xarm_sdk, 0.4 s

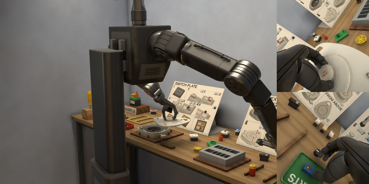R 465 -442 75, 3 1 -100, 97 24 3, 30, tips 13 18 104, 20 61 105, 5 62 105, -8 34 56, -18 33 50. L 336 226 152, 0 0 -100, -98 20 0, 33, tips 12 -15 104, 20 -60 106, 5 -61 105, -8 -36 47, -18 -35 43. Base. Camera -621 -1351 669, 43 88 -20, 90 -44 -3
right.set_servo_cartesian([465.2, -441.9, 75.1, 178.1, -0.2, 104.2])
right.set_gripper_position(319)
right.move_thumb(12.9, 18.3, 104.3)
right.move_index(19.8, 60.7, 105.5)
right.move_middle(5.3, 61.6, 104.8)
right.move_ring(-8.4, 34.1, 55.5)
right.move_little(-18.1, 33.2, 50.1)
left.set_servo_cartesian([335.8, 225.6, 152.1, 179.9, -0.2, -101.5])
left.set_gripper_position(353)
left.move_thumb(12.0, -14.6, 104.0)
left.move_index(20.2, -59.7, 105.9)
left.move_middle(4.7, -61.5, 104.7)
left.move_ring(-8.4, -36.2, 46.7)
left.move_little(-18.1, -34.7, 42.6)
base.move(0.0, 0.0, 0.0)

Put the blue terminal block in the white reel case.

right.set_servo_cartesian([469.4, -446.2, 32.4, 176.7, 0.3, 104.8])
right.set_gripper_position(314)
right.move_thumb(12.9, 18.6, 104.2)
right.move_index(19.9, 60.5, 105.4)
right.move_middle(5.3, 60.2, 105.1)
right.move_ring(-8.3, 33.5, 55.5)
right.move_little(-17.9, 33.3, 49.8)
left.set_servo_cartesian([335.7, 226.0, 152.3, 180.0, -0.2, -101.5])
left.set_gripper_position(195)
left.move_thumb(13.5, -35.4, 99.0)
left.move_index(18.4, -48.4, 103.0)
left.move_middle(4.7, -51.4, 101.6)
left.move_ring(-8.6, -35.6, 47.2)
left.move_little(-17.8, -34.7, 42.6)
base.move(-0.1, 0.1, 0.0)
